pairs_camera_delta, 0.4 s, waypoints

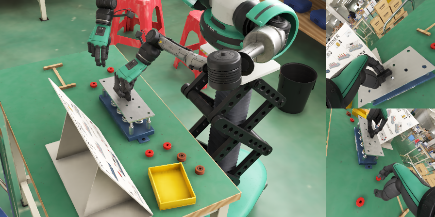R -234 -191 1765, -5 78 62, -20 60 -77, 37, tips 15 21 125, 24 73 126, 6 73 125, -10 41 66, -21 39 60. L -135 -59 1577, -9 79 60, 87 -23 43, 7, tips 14 -34 124, 24 -56 125, 6 -57 125, -10 -43 56, -22 -42 51. Base. Camera 1053, 5 -78 -62

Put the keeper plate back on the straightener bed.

R: position x=+1 y=+1 z=+0 grip=+1 thumb thumb_x=+0 thumb_y=+0 thumb_z=+0 middle middle_x=+0 middle_y=+0 middle_z=+0 ring ring_x=+0 ring_y=+0 ring_z=+0 little little_x=+0 little_y=+0 little_z=+0 | L: rotation rx=-0.1 ry=-0.2 rz=+0.3 grip=-7 thumb thumb_x=+9 thumb_y=-48 thumb_z=-30 index index_x=-5 index_y=+26 index_z=-14 middle middle_x=-1 middle_y=+24 middle_z=-15 ring ring_x=+0 ring_y=+0 ring_z=+0 little little_x=+0 little_y=+0 little_z=+0 | base forward=+0 left=+0 turn_left=+0.0
